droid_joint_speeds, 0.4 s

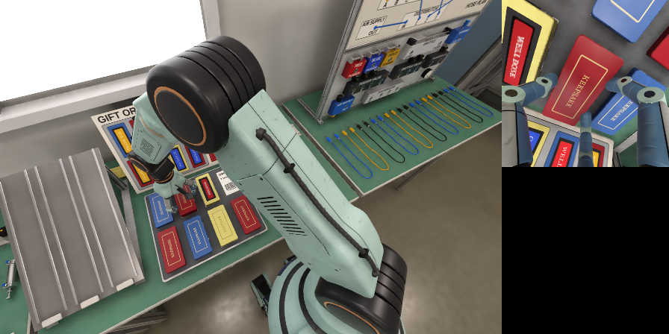R joints -29 37 100 -7 36 -53, 430 254 861, 1 0 -100, 3 100 0, 67, tips 0 -49 147, 32 20 146, -32 20 146. Torso joints 278. Base. Head -28 56. Camera 35 177 1516, 49 -26 -83, -47 -88 0

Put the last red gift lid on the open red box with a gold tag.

[0.00, 0.02, -0.01, 0.00, -0.01, 0.00, 0.63, 0.000, 0.000, 0.000, 0.000, 0.000, 0.000, 0.000, 0.000, 0.000, 0.000, 0.000, 0.000, 0.000, 0.00, 0.00]
